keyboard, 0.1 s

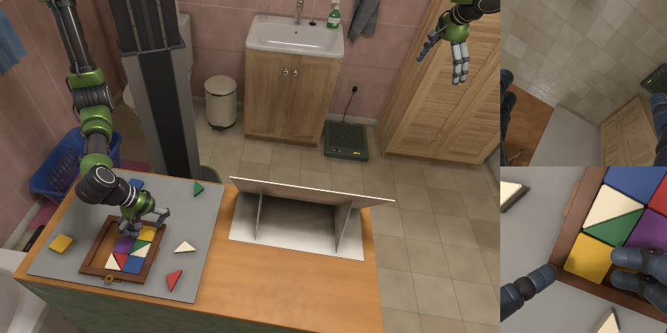R -278 839 470, 5 99 -10, -93 1 -36, 46, tips 0 -32 130, 12 31 131, -12 31 131. L 571 482 823, 13 99 -6, -36 10 93, 126, tips 0 75 145, 12 -74 147, -12 -74 147. Base. Camera 897, 3 75 66, 100 -3 0

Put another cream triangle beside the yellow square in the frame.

R> d4 r3 s1 k4 q9 x1
